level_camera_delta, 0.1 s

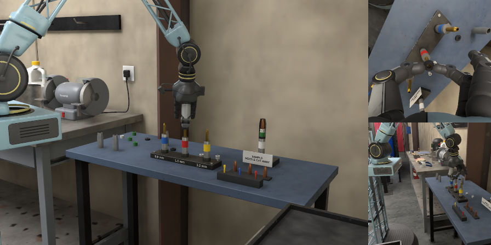R 5 305 1419, -3 97 22, -1 -22 97, 16, tips 0 -22 158, 30 95 176, 0 17 160, -30 98 176. Camera 449, 0 20 98, 100 0 0

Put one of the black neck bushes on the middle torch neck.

R500504499498500500485t500503499i500500500m500494497r500500500
